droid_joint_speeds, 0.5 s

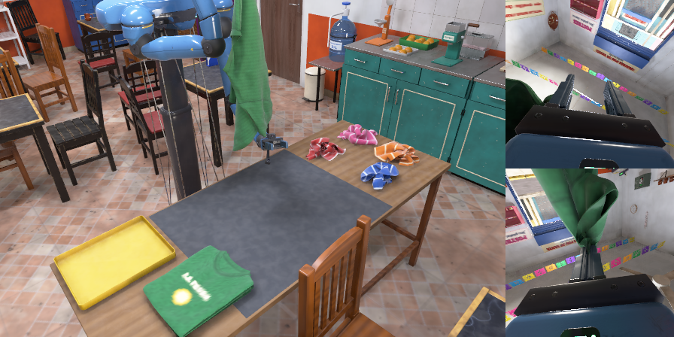R joints -25 90 114 -6 -113 -2, 537 -26 1849, 94 34 0, -34 94 0, 5. L joints -11 11 66 -19 38 23, 665 57 1136, 85 -37 39, 42 91 -5, 56. Torso joints 845. Base. Camera 1698 -931 1981, -64 52 -56, 65 76 -3

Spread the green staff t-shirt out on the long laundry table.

[0.00, 0.00, 0.00, 0.00, 0.00, 0.00, 0.96, -0.05, -0.08, -0.06, -0.06, 0.61, 0.08, 0.40, 0.000, 0.000, 0.000, 0.000]
